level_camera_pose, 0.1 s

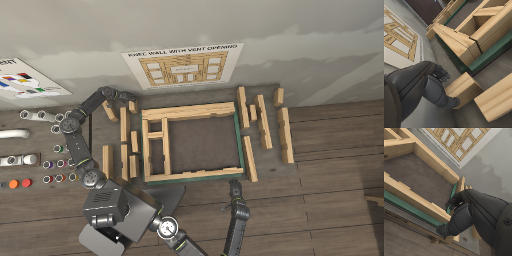R 213 1212 -98, 0 100 -1, 3 1 100, 49, tips 13 9 104, 18 70 105, 4 70 106, -10 70 103, -23 71 92. L -433 1355 461, 0 100 0, -100 0 -9, 49, tips 13 -9 104, 18 -70 105, 3 -70 105, -11 -70 102, -23 -71 92. Base. Camera 1460, 0 98 20, 100 0 0
R553803226500600499503501600049t500500500i500500500m500500500r500500500l500500500 L392839365500600500400500491049t500500500i500500500m500500500r500500500l500500500 B500500500

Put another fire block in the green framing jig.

Rt500500501r500501500 Li500501500
